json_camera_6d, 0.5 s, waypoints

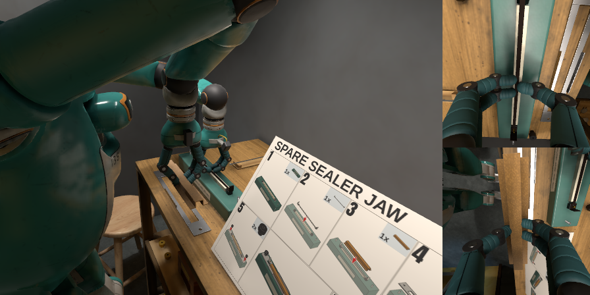R -92 71 641, -5 91 42, 87 -17 46, 13, tips 0 -15 145, 12 14 145, -12 14 145. L -29 75 843, -5 91 42, -87 17 -46, 0, tips 0 10 130, 12 -7 131, -12 -8 131. Base. Camera 486, 5 -91 -42
{"right": {"position": [-0.092, 0.071, 0.641], "rotation": [-0.487, -0.388, 0.783, 0.872, -0.169, 0.459], "gripper": 0.013, "thumb": [0.000, -0.015, 0.145], "index": [0.012, 0.014, 0.145], "middle": [-0.012, 0.014, 0.145]}, "left": {"position": [-0.029, 0.075, 0.843], "rotation": [0.490, 0.388, -0.781, -0.870, 0.169, -0.463], "gripper": 0.000, "thumb": [0.000, 0.010, 0.130], "index": [0.012, -0.007, 0.131], "middle": [-0.012, -0.008, 0.131]}, "base": [0.000, 0.000, 0.000]}

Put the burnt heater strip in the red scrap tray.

{"right": {"position": [-0.092, 0.071, 0.641], "rotation": [-0.487, -0.388, 0.783, 0.872, -0.169, 0.459], "gripper": 0.000, "thumb": [0.000, 0.020, 0.121], "index": [0.012, -0.011, 0.133], "middle": [-0.012, -0.011, 0.133]}, "left": {"position": [-0.029, 0.066, 0.839], "rotation": [0.490, 0.388, -0.780, -0.870, 0.168, -0.463], "gripper": 0.000, "thumb": [0.000, 0.005, 0.127], "index": [0.012, -0.005, 0.129], "middle": [-0.012, -0.005, 0.128]}, "base": [0.000, 0.000, 0.000]}
